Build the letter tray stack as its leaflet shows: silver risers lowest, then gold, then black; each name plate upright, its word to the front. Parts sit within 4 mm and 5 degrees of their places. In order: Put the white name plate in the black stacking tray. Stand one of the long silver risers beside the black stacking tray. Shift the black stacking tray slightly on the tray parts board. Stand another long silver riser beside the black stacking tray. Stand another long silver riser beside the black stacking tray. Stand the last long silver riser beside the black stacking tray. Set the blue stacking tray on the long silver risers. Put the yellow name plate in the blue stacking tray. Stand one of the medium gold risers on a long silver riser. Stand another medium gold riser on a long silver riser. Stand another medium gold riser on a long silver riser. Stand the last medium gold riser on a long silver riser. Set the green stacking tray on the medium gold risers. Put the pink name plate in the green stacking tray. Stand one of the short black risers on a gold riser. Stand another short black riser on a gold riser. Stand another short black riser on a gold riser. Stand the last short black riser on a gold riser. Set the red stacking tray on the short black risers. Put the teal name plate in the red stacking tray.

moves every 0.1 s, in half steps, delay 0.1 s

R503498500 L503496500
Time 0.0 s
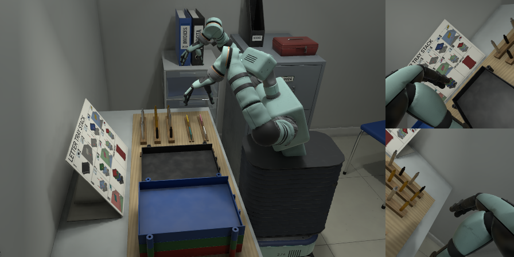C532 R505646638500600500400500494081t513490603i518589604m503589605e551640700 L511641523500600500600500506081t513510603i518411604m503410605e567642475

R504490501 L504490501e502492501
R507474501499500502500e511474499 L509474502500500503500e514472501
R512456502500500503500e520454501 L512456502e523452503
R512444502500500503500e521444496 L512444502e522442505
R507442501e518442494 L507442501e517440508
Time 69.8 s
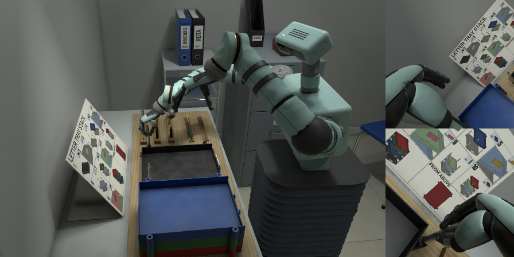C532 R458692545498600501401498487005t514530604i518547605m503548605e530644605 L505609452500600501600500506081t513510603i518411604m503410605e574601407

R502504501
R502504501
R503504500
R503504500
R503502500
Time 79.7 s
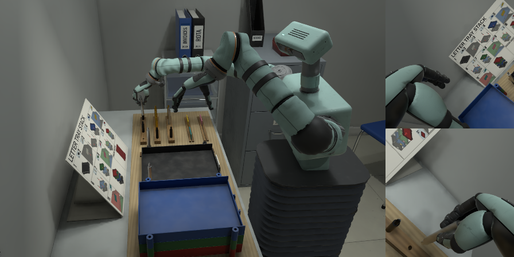C532 R446678595500600500401500486006t513529604i518549605m503548605e539639623 L505609452500600501600500506081t513510603i518411604m503410605e574601407

R546460445t501507498m500497499
R557482435t501508498i500495498
R562494429t501509498i499494498
R563498427m501496499
R561500426498500499500t501509497i499494498
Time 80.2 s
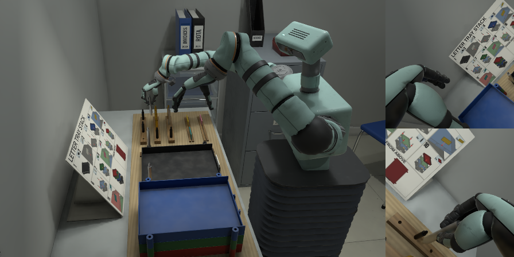C532 R459673579499600501401500487006t513530604i518549605m503548605e542635626 L505609452500600501600500506081t513510603i518411604m503410605e574601407

R560500425i500493498
R561498426
R563498427
R560498428
R560498428e481486469
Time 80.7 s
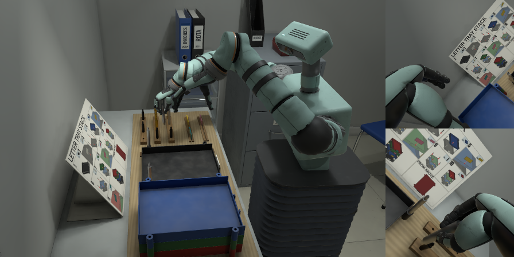C532 R477673557499600500401499487006t513530604i518548605m504547605e540632623 L505609452500600501600500506081t513510603i518411604m503410605e574601407

R560498428
R559498429
R559496429
R563494427
R566496427
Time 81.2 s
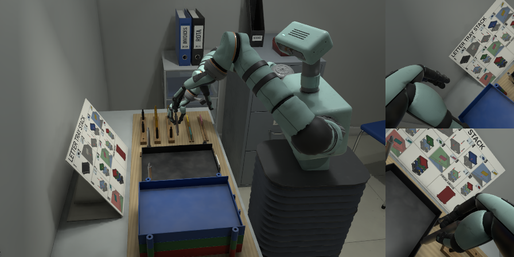C532 R491673538500600500401500487006t513530604i518548605m504547605e535628615 L505609452500600501600500506081t513510603i518411604m503410605e574601407

R563496427
R560498428
R557498428
R559498429
R559498429
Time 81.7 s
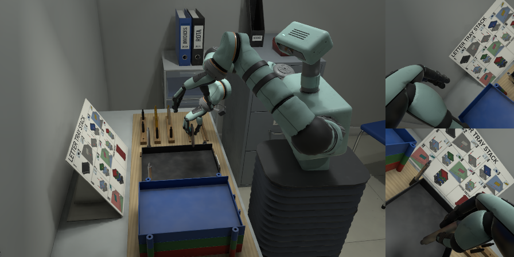C532 R509673516500600500401500487005t513530604i518548605m504547605e529622593 L505609452500600501600500506081t513510603i518411604m503410605e574601407

R560498428t502509497m500496497
R561498426
R560494428
R556496432
R543516452
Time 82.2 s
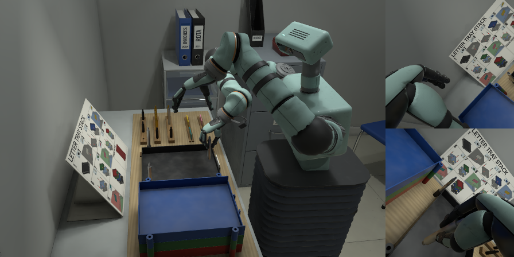C532 R523673497500600500401500487005t514530604i518548605m504547604e529616574 L505609451500600501600500506081t513510603i518411604m503410605e574601407

R530536472
R516546490e495538478
R507546501t500507498i499495498m500497499e492542491
R502538504t500506498i499496498m500498499
R501530506
